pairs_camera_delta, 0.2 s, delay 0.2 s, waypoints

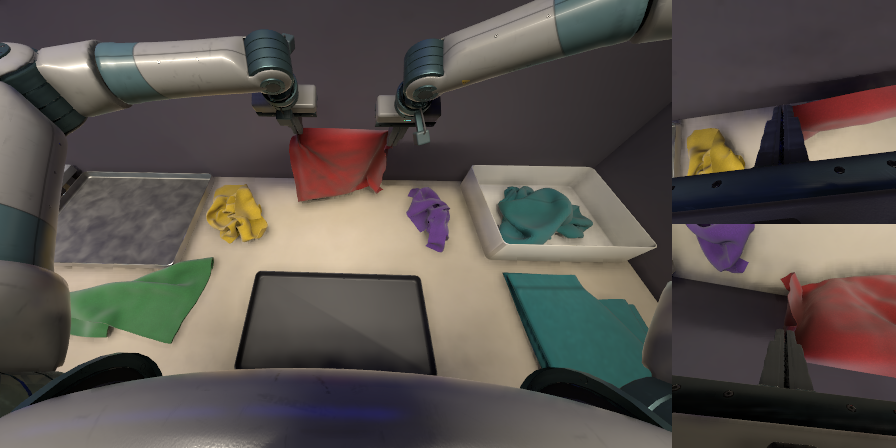R 153 -228 654, 2 9 100, -100 0 2, 2. L -103 -258 646, 2 0 100, 100 2 -2, 2. Base. Camera 677, 0 -56 -83

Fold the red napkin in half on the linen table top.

R: position x=-2 y=+80 z=+19 rotation rx=-1.1 ry=+0.2 rz=+0.2 grip=-2 | L: position x=-2 y=+82 z=+16 rotation rx=+0.2 ry=+0.0 rz=+0.0 grip=-1 | base forward=+0 left=+0 turn_left=+0.0
